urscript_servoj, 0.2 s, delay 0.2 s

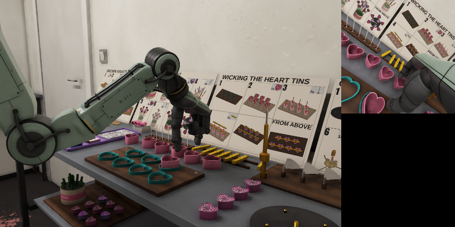R joints 27 14 112 16 -92 -22, 589 -177 86, 0 1 -100, 100 1 0, 42, tips 19 14 149, 19 98 150, 8 52 89, -13 48 80. Torso joints 670. Base. Camera -26 -736 329, 68 71 -19, 72 -70 0
servoj([0.4740, 0.2426, 1.9462, 0.2853, -1.6028, -0.3832])
rq_move(162)
set_thumb([0.019, 0.014, 0.149])
set_index([0.019, 0.098, 0.150])
set_middle([0.008, 0.052, 0.089])
set_ring([-0.013, 0.048, 0.080])
set_torso([0.670])
set_base([0.000, 0.000, 0.0000])

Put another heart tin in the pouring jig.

servoj([0.3963, 0.2482, 1.9379, 0.0662, -1.5481, -0.0946])
set_index([0.019, 0.099, 0.150])
set_middle([0.008, 0.053, 0.089])
